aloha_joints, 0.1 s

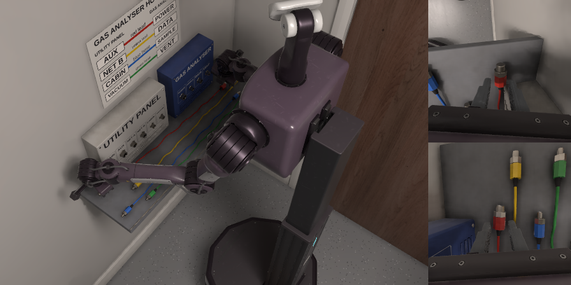R joints 0 13 -3 89 7 -77 83, 494 -335 40, 21 -23 -95, -98 -9 -19, 30. L joints 20 -6 35 73 3 -86 47, 532 340 42, 16 -23 -96, 97 -13 19, 30. Torso joints 909. Base. Camera -293 791 1531, 35 -47 -81, -79 -61 1
[0.350, -0.107, 0.611, 1.279, 0.048, -1.498, 0.814, 0.27, -0.006, 0.218, -0.044, 1.560, 0.115, -1.341, 1.456, 0.27, 0.909, 0.000, 0.000, 0.000]

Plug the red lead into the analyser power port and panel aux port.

[0.353, -0.106, 0.610, 1.271, 0.049, -1.494, 0.815, 0.27, -0.006, 0.218, -0.044, 1.560, 0.115, -1.341, 1.456, 0.27, 0.909, 0.000, 0.000, 0.000]
